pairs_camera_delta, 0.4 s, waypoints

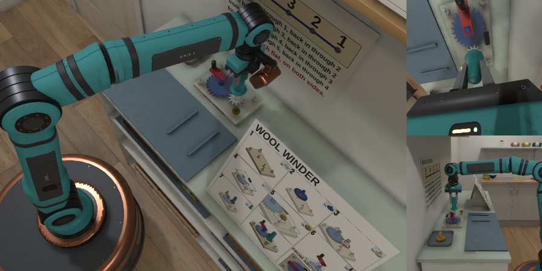R 114 -174 1057, -4 45 89, 73 -59 33, 26. Base. Camera 1001, 4 -44 -90

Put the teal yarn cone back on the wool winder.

position x=+0 y=+4 z=+9 rotation rx=-0.1 ry=+0.3 rz=-0.1 grip=-10 | base forward=+0 left=+0 turn_left=+0.0
